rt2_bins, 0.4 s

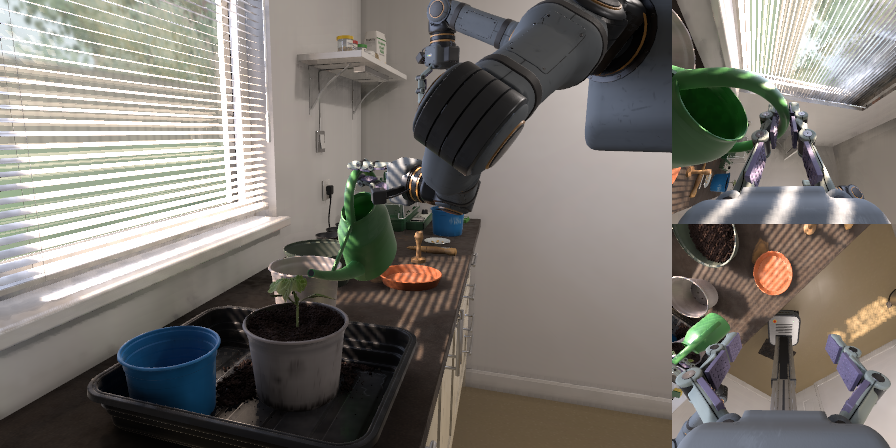R 625 15 497, 0 0 -100, 0 -100 0, 106. L 437 362 348, 94 32 9, -16 19 97, 13. Camera -396 807 425, 89 -42 -19, -43 -90 -1

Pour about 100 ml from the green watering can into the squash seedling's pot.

0 128 128 128 128 128 128 0 127 129 128 127 126 128 255
